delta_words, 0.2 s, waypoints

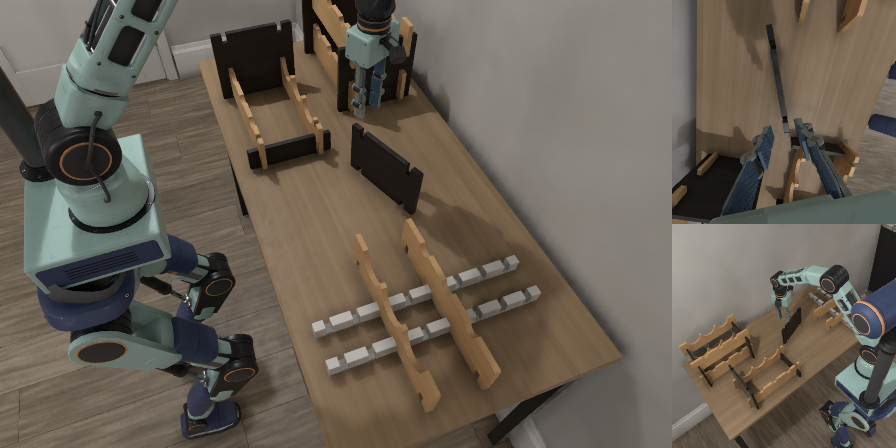R 75 681 845, 0 100 0, -68 0 -73, 38. Base. Camera 1642, 1 80 60, 100 -1 0

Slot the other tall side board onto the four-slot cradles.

R right 30 down 13 near 35 cw 5 B500500500
